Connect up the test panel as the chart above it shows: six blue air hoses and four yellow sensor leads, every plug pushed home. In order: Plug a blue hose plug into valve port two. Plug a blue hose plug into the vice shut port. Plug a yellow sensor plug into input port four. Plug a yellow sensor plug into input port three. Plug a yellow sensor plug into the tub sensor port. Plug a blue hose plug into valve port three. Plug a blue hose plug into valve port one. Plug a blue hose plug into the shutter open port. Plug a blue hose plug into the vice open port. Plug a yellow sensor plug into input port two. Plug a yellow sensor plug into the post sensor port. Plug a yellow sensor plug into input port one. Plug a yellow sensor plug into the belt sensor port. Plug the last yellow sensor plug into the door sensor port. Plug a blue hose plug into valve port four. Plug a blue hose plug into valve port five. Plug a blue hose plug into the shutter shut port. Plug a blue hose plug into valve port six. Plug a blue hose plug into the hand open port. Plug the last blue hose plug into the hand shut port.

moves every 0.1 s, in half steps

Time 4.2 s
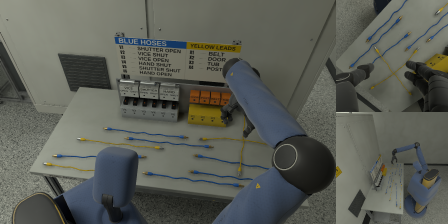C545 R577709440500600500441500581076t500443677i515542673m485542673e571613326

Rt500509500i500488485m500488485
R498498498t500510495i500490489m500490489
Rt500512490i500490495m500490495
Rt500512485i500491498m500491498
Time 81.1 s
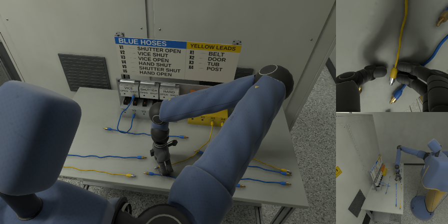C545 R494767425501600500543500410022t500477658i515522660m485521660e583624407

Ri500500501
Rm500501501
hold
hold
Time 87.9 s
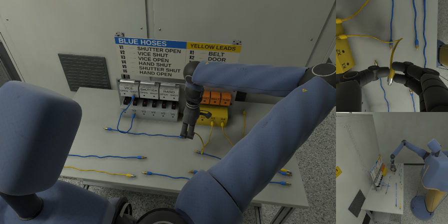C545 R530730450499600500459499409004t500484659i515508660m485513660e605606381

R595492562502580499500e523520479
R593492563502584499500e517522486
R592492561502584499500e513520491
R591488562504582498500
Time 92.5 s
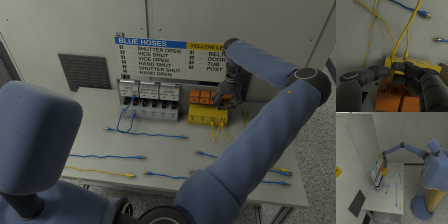C545 R577731491500600498400500505004t500484659i515508660m485513660e600615390

R499496514
R498496517
R500496521
hold
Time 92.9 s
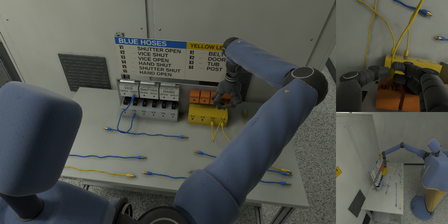C545 R577731493500600498400500505004t500484659i515508660m485513660e598615392

R499496514
hold
hold
hold
hold
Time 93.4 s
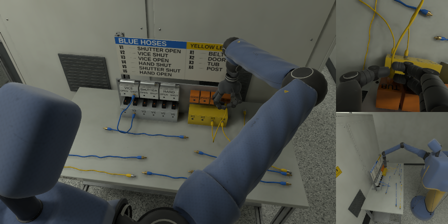C545 R577731493500600498400500504004t500484659i515508660m485513660e598616392

hold
hold
R499496514
hold
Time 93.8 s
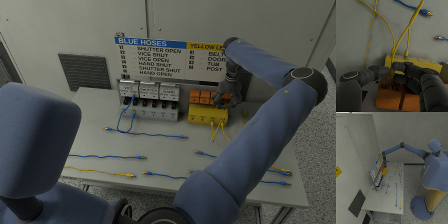C545 R577731493500600498400500504004t500484659i515508660m485513660e598616392

R498496513
R497496506
R497496499
R496496497
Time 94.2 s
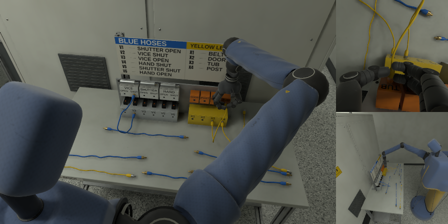C545 R577731493500600498400500504004t500484659i515508660m485513660e599615391

R495496496
R495496496
R495496496
hold
hold
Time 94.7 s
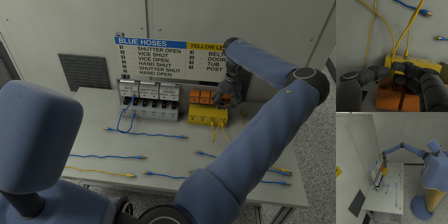C545 R577731493500600498400500504004t500484659i515508660m485513660e599615391

Rt500519487i500485491m500484491
Rt500511493i500494495m500492495
Rt500499498i500507499m500503499
Rt500493499i500513500m500508500
Rt500492499i500514500m500509500
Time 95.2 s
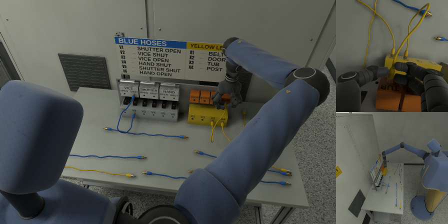C545 R577731493500600498400500505014t500480658i515516660m485517660e599615391

Rt500493501i500511500m500508500
R497496499t500497500i500504500m500503500
Rt500500501
Rt500501500i500498500
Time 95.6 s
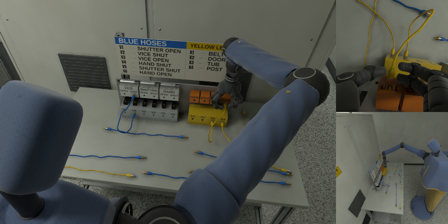C545 R577731493500600498400500504024t500476659i515523660m485522660e599615391

hold
hold
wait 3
R498492496
R497482495
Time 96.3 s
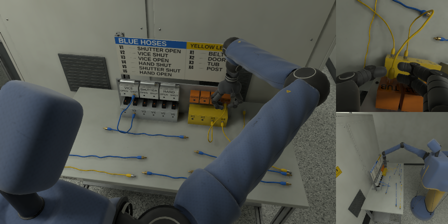C545 R577730492500600498400500504023t500477659i515521660m485522660e599615391

R493470492e496486500
R482462484500498500500
R466462471500494500500
R438478449500484500500
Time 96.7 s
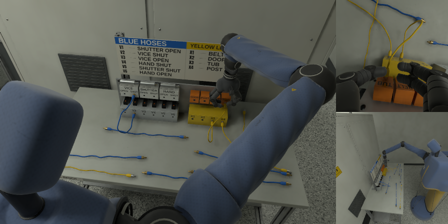C545 R572723488500600499400500501023t500477659i515521660m485522660e601611388

R415500432500474500500
R402514424500464500500e511498487
R394522418500456500500
R393528417498450501500
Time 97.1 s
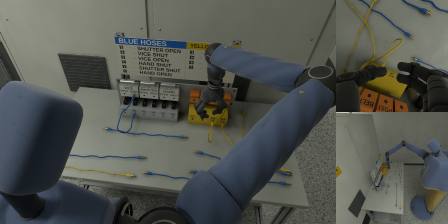C545 R551727472501600499404501473023t500477659i515521660m485522660e604609384

R393532415498446501500
R394532418498448501500e494506510
R396532417499448503500e488506516
R393532417499446503500e484508520
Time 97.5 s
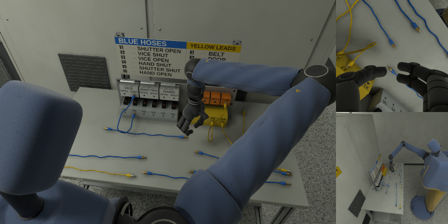C545 R529735455502600500421501438023t500477659i515521660m485522660e602610386

R394532418499448503500e477514529
R395530420499448503500e471516534
R393532417499446503500e465516540
R396532418498448501500e460518544
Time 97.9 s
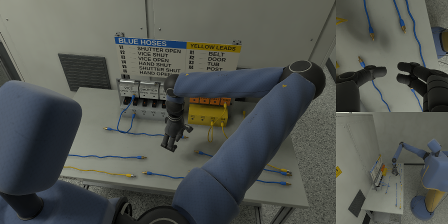C545 R507742438501600500451501413023t500477659i515521660m485522660e596611393

R393532417498448501500e448516551
R393532417499450503500e444522553
R399532418499456503500e438524554
R408526427499466503500
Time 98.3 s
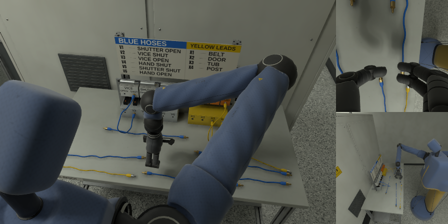C545 R486749421501600501483501401023t500477659i515521660m485522660e582614406

R425524441498478501500
R448514458500488500500
R468508474
R484502488
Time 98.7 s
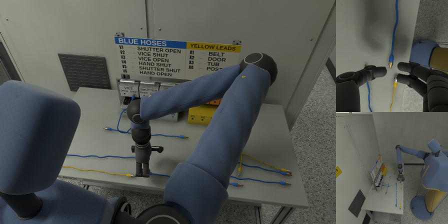C545 R476752413501600501491501400023t500477659i515521660m485522660e571618414

R494498497
hold
hold
R506510499498502501500
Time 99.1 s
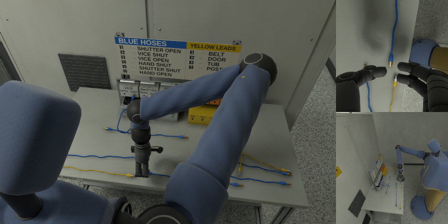C545 R476752413500600500491500400023t500477659i515521660m485522660e571618414

R514526501
R520538503500504500500e525528491
R520544503500506500500e523532492
R513544500e519534494
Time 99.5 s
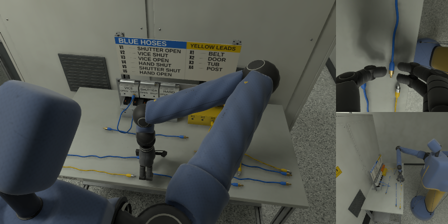C545 R480761414500600499487499401023t500477659i515521660m485522660e575624413

R506538499
R501530497
R499518498
R499508498
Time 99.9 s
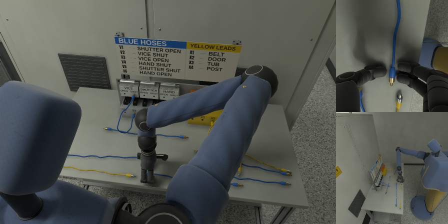C545 R481767414500600500488500401022t500477658i515521660m485522660e575629413

hold
hold
Rt500504500i500496500m500496500
hold
Ri500496501m500496501
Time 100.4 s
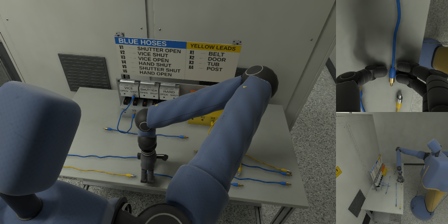C545 R481767414500600500488500401017t500479658i515519659m485519659e575629413

Rt500503501i500496501m500496501
Ri500496501m500496501
R497500499t500503500i500495500m500495500
Rt500498500i500495500m500501500
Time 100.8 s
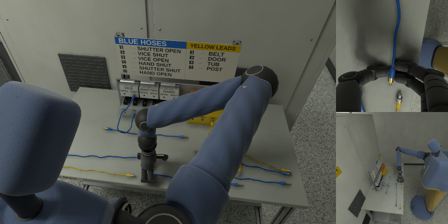C545 R481767414500600500488500401011t500482659i515514660m485516660e575629413

Ri500495500m500501500
Ri500495500
Ri500495500
Ri500495500
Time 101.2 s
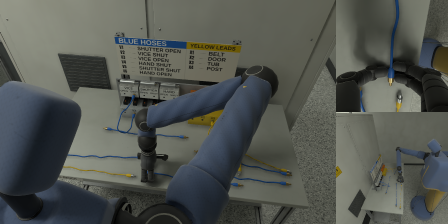C545 R481767414500600500487500401011t500480658i515510660m485516660e575629413

Rt500504499i500498499m500498499
Rt500512495i500493496m500492496
Rt500519490i500488492m500486493
Rt500520489i500485491m500485492
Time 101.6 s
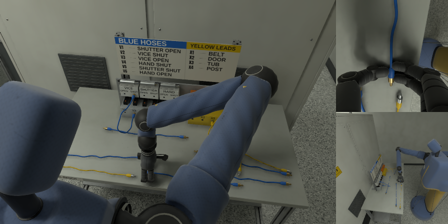C545 R481767414500600500487500401007t500483658i515509659m485515659e575629413

Rm500485492
hold
hold
hold
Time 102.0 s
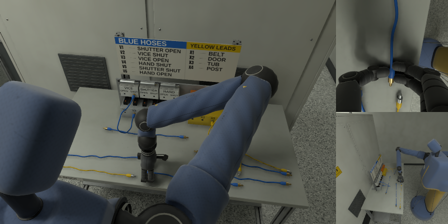C545 R481767414500600500487500401006t500484658i515509659m485514659e575629413

hold
hold
hold
hold
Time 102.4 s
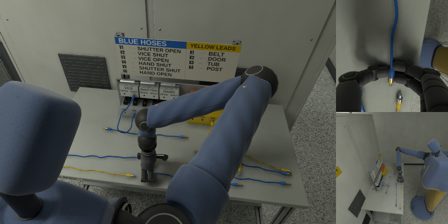C545 R481767414500600500487500401006t500484658i515509659m485514659e575629413

hold
R499488498
R499472498
R500442504t500516490i500485492m500486493
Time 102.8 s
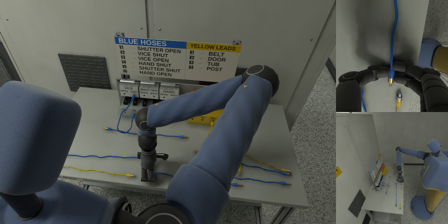C545 R481765414500600500487500401006t500484658i515509660m485514659e576628412

R508410514t500514492i500488493m500488495e525432475
R514388526500504500500i500487493e533416464
R522376536500508500500t500516491i500486492m500486494e533412455
R527378542499514498500t500518489i500484491m500485492e540418451
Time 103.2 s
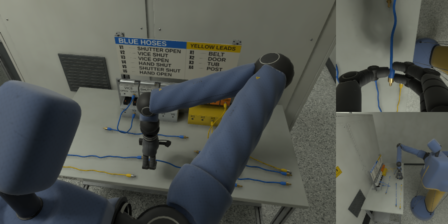C545 R485744419499600500485500401006t500484658i515509660m485514660e581611406

R531376549497524499500t500519488i500483490m500484491e538426448
R536386553497534499500e534436450
R536394558499542498500e528446455
R529412557499544498500e515458469
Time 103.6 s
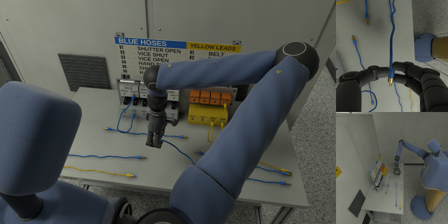C545 R492720430499600500462499407005t500484658i515509660m485514660e588597395

R518436554499542498500e504466482
R507464555499544498500e482460496
R494488560501550497500e469474514
R479508570501558497500e464504533
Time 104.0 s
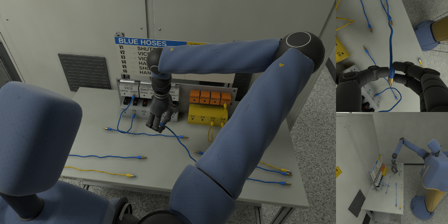C545 R495711443500600499434499425005t500484658i515509660m485514660e584589394

R469532581500566500500e457534551
R463546588500572500500e454546557
R459550588501572502500e451552556
R453554589501566506500
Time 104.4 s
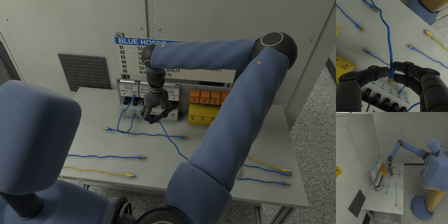C545 R488720461499600498405498468005t500484658i515509660m485514660e574597406

R450556588503558514500
R451564586503548523500
R452572579505536527500
R457582564507526526500e510596515
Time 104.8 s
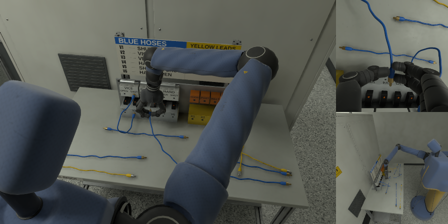C545 R477734480485599501401485503005t500484658i515509660m485514660e570615414

R466588546508518519500e502582512
R471586530506510511500
R466576521
R463558516
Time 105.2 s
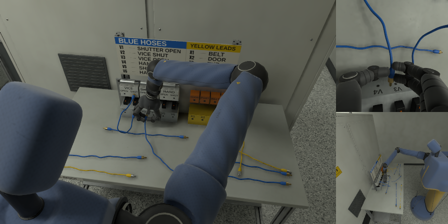C545 R470752489477597504403477512005t500484658i515509660m485514660e567629418

R468538513
R480518509
Rt500518489i500484491m500485492
R496498497t500515492i500487493m500488494
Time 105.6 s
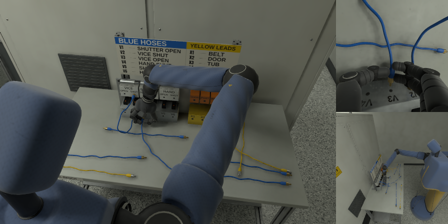C545 R466758491477597505403476511005t500484658i515509660m485514660e563633420

Rt500514492
hold
R497498499
hold
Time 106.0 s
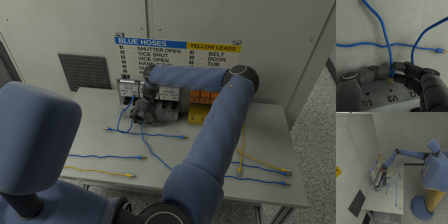C545 R466758491477597505404476511006t500483659i515509661m485514660e563634420

hold
hold
hold
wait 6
R498492508496500502500
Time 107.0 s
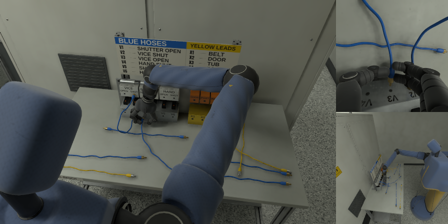C545 R466758491477597505404476511006t500483659i515509661m485514660e563634420

R497490515492500502500
R497492515
R499496510
R499496507
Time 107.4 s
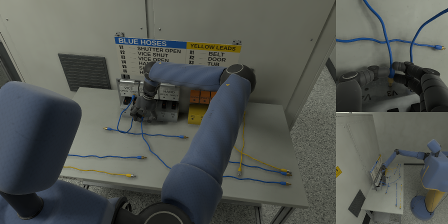C545 R466757494475597502404475512006t500483659i515509661m485514660e561634421

R499496507
R499496507
R499496507
Rt500516490i500486492m500487494
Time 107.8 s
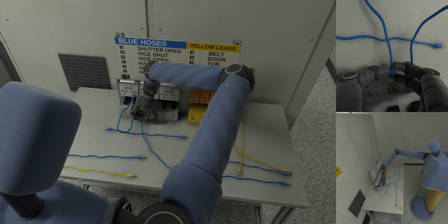C545 R466757495475597502404475512005t500484659i515509661m485514660e560634422

Rt500518489i500484491m500485493
R499498503t500520487i500483489m500484491
hold
hold
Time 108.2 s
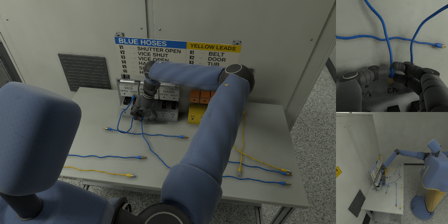C545 R466757496476597502404475512005t500484659i515509661m485513660e560634422

R500496509
R501496515e483498507
R500498516
R502496520
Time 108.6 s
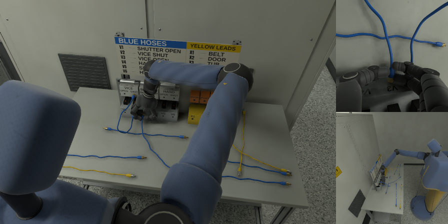C545 R466757497476597502404476512005t500484659i515509661m485513660e558633422

R502498521
R502496521
R501496518
hold
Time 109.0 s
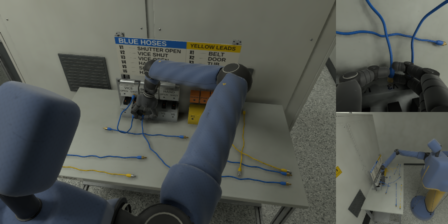C545 R466757498476597502404475512005t500484659i515509660m485513659e558634423

hold
hold
hold
hold
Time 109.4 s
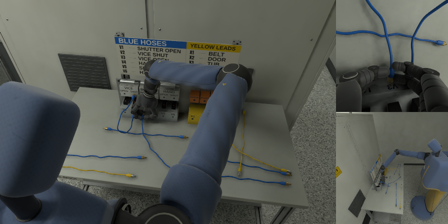C545 R466757498476597502404476511005t500484659i515509660m485513659e558634423

R500496509
R499496503
R497496499
R497496495
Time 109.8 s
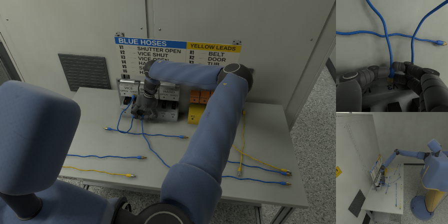C545 R466757498476597502404475512005t500484659i515509660m485513659e558634423

hold
hold
hold
Ri500483490m500484492
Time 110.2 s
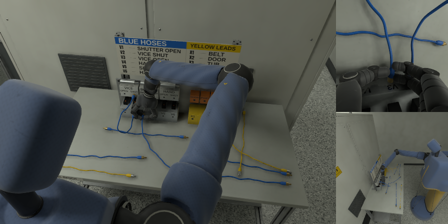C545 R466757498476597502404475512005t500484659i515509661m485513659e559633422

Rt500514491i500490493m500490494
Rt500502497i500503497m500500498
Rt500494500i500512499m500507500
Rt500493501i500513499m500508500
